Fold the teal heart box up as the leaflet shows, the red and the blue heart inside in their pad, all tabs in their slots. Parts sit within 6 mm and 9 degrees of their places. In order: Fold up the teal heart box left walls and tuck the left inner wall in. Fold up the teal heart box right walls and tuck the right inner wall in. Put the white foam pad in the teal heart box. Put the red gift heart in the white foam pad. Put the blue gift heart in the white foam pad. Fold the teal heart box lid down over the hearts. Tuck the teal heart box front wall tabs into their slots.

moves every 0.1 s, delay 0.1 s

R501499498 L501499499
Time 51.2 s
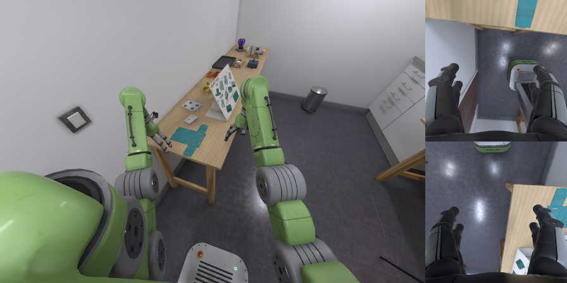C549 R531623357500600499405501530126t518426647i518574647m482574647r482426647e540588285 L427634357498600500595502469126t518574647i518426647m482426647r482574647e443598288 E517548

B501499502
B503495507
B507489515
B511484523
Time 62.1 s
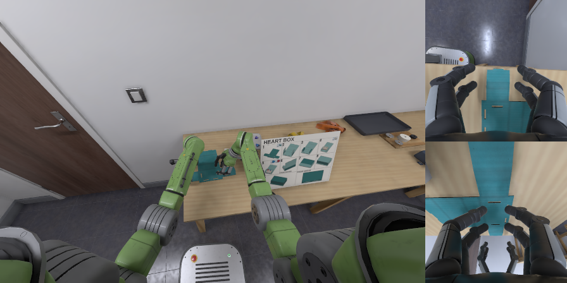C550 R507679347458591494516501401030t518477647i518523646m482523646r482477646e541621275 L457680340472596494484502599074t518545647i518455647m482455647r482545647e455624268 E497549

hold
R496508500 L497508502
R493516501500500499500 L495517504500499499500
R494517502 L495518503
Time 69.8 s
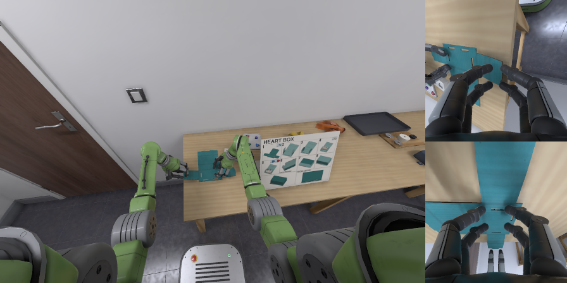C550 R505687349460591494516500401032t518475647i518523647m482523647r482477647e540631277 L454684343545589506411545490012t518514647i518486647m482487646r482514647e441619264 E497549

Rt500500501 L505511500500500502500
Rt501500500 L509505500500500505500
Rt500500499 L512503500499500511500
L513503500498500518500
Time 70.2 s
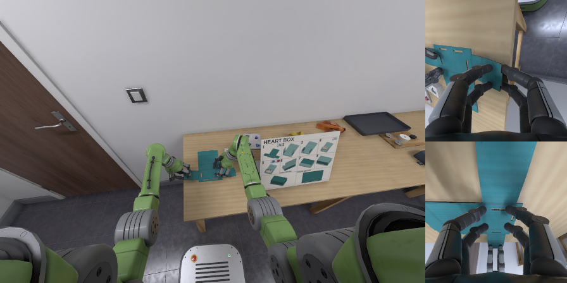C550 R505687349460591494516500401032t519476647i518524647m482523647r482477647e540631277 L457689343540592505409540491013t518515647i518486647m482486647r482515647e442621265 E497549

L512504501497500526500t500498499
Rt500501500i500504502 L509505501497500531500m500499500e521499510
Re501503498 L508504501497500529500e521500513
L507502501497499525500t500496499i500497501m500497501
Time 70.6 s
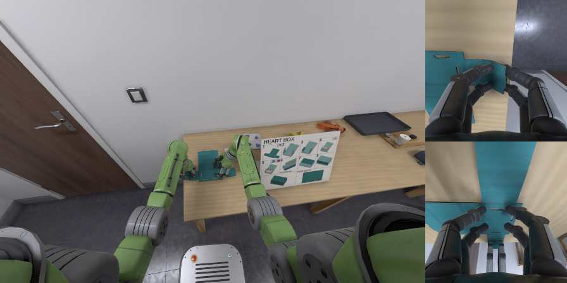C550 R505686349460591493516500401031t519476647i518523647m482523647r482477647e540631278 L459689343501600501400502490012t518517647i518488646m482488646r482515647e449620267 E497549

Rt500501500 L506501501498499521500t500495498
L506501500498500517500i500496502m500496502
L504501500499500510500i500495502
Lm500495502
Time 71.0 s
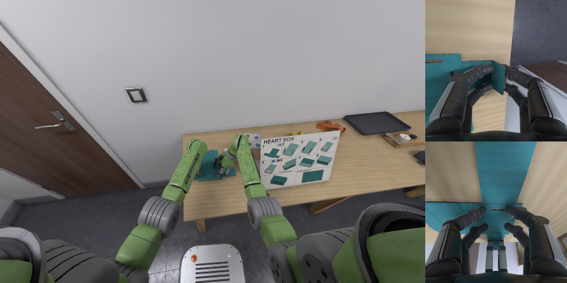C550 R505686349460591494516500401031t519476647i518524647m482523647r482477647e540631277 L461689344473596498404473490010t518514646i518489646m482488646r482515647e457618272 E497549

Rt500502500 Lt500497499i500494502m500495502
hold
Ri500503501 L500501499500500496500t500498500i500493502m500494502
Rt500502499 L496499498502500479500
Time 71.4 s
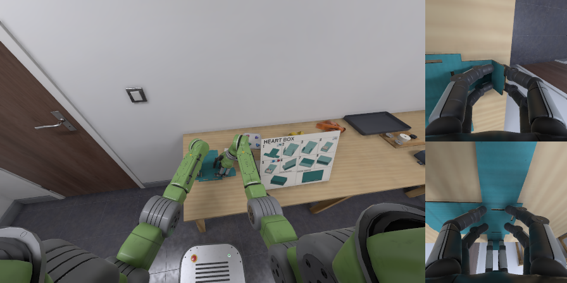C550 R505686349460591494516500401031t519477647i518524647m482523647r482477647e540631277 L461688344472596498404472490009t518513646i518488646m482488646r482515647e458618273 E497549

L492496498503500465500t500500501i500499502m500499502r500497500
L493496499503500473500t500501500i500504500m500504500r500495500
L498496500t500502500i500507499m500507499r500495500
Ri500502502 L502493500500499500500i500508499m500508499r500494500
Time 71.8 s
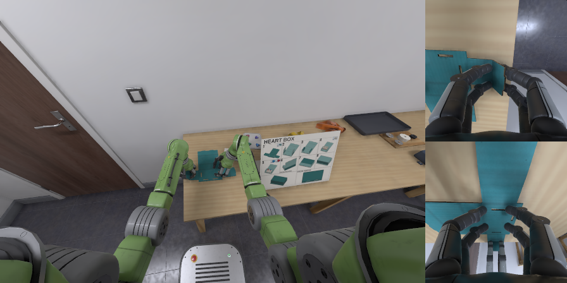C550 R505686349460591494516500401031t518477646i518524646m482523647r482477647e540631277 L460688343508600502401508490011t518513647i518487647m482487647r482512647e450619267 E497549

L505489500499500504500m500506499r500494499
Ri500501502 L507487501499500505500i500506499m500501499r500499499
L508488501500500504500t500499500i500501499m500502499r500497499
L505493500500500503500i500499499m500500499r500499499
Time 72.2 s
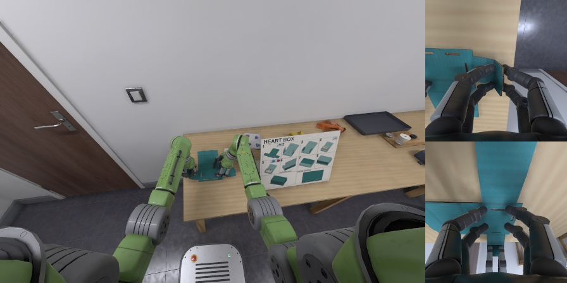C550 R505686349460591493516500401030t518478646i518523646m482523647r482477647e540631277 L462683344503600501401503490006t518515646i518492647m482491647r482510647e450617267 E497549

Li500496499m500497500r500502499
Li500494500m500495500r500504499
Rt500500501
Lm500497500
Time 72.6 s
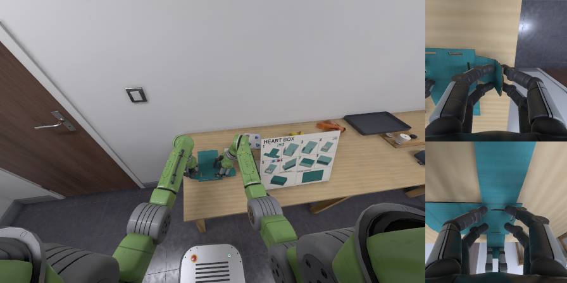C550 R505686349460591493516500401029t518478646i518523646m482523647r482477647e540631277 L463682344501600501401501490010t518514646i518488646m482488646r482512646e451617268 E497549

Rt500499501 L500500500500500498500r500501500
L498505499501500490500
L495511499502500482500
Rt500498500 L495515499503500478500
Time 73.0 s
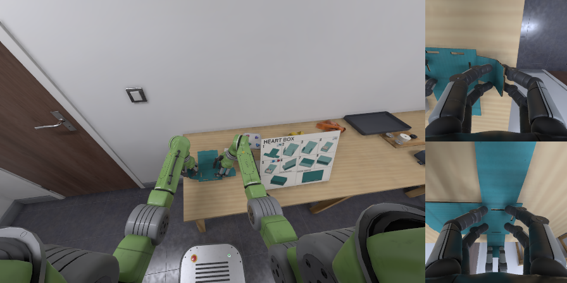C550 R505686349460591494516500401029t518479647i518523647m482523647r482477647e539631277 L462684344511599502401511490012t518514646i518486647m482486646r482514646e450617267 E497549

L497514500503500478500
Rt500497500i500502501 L500510500502500482500
L503505500501500488500
L505502500501500493500
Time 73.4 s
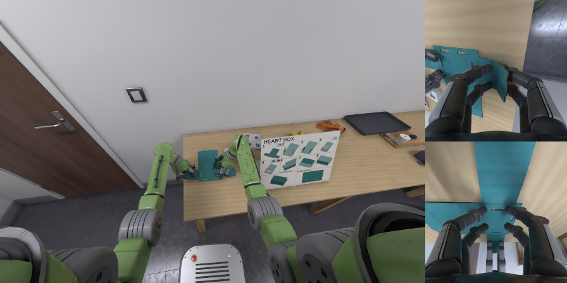C550 R505686349460591493516500401030t518477646i518523647m482523647r482477647e540631277 L463689344539592505409539491012t518514646i518486647m482486646r482514646e445621265 E497549

L506501499
L505501499499500508500
L505502500498500519500
L506503500497500524500t500501500
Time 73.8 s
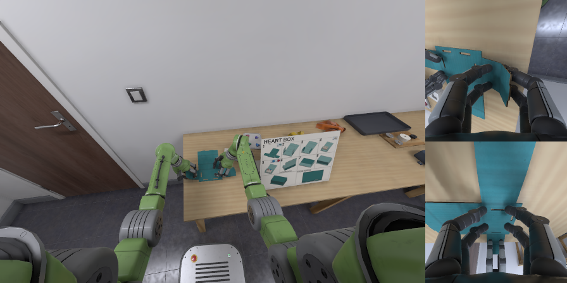C550 R505686349460591494516500401030t518477646i518523646m482523647r482477647e540631277 L465690344535594505407535491012t518514646i518486646m482486646r482514646e445621265 E497549

L506504500497500525500t500498499i500503499m500502500r500497499
Rt500498501 L506503500497500525500t500490496i500509497m500508497r500488495
L505502500497500524500t500483493i500518493m500517493r500477490
L505501500498500521500t500475487i500530483m500529483r500466480
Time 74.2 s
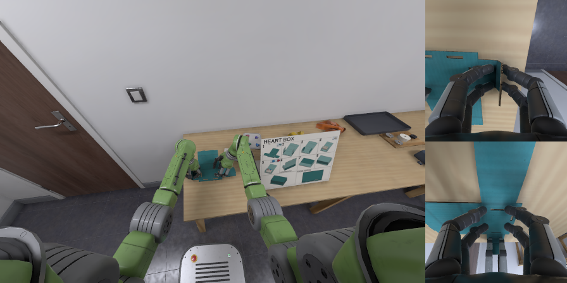C550 R505686349460591494516500401030t518477646i518523646m482523647r482477647e540631277 L466690344499600501400499490006t518512646i518491644m482491644r482512646e452619269 E497549

L506499500498500517500t500475485i500531480m500531480r500465476
Ri500502502 L506499500499500513500m500529480
L506500500499500509500t500482490i500522487m500522487r500473484
Lt500494497i500507497m500507497r500490496
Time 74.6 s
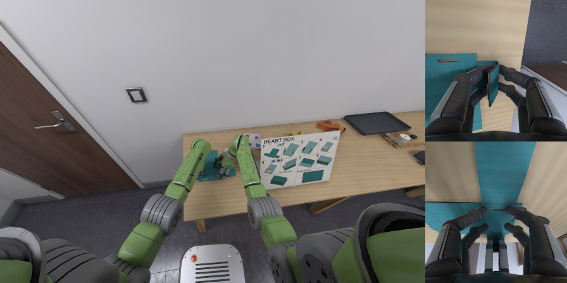C550 R505686349460591494516500401030t518477646i518523646m482523647r482477647e540631277 L466689344476597498404476490000t518508644i518496642m482496642r482508644e459617274 E497549

Rt500498501 Lt500501500i500499500m500499500r500500501
L503500500t500501500i500498500m500498500r500501500
Lt500501499i500498500m500498500r500501499
Lt500501499i500497500m500497500r500500499
